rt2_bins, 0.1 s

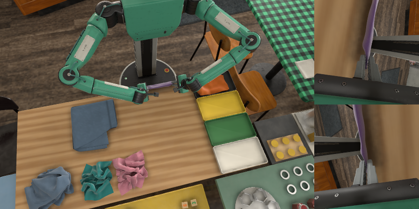R 388 -104 58, -55 34 -76, 81 0 -59, 5. L 385 82 60, -55 -35 -76, -81 0 59, 8. Base. Camera 1034 -239 1293, -39 13 -91, 25 97 3

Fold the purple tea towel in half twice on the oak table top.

0 135 128 127 128 129 128 244 135 128 127 128 129 128 241 128 128 128
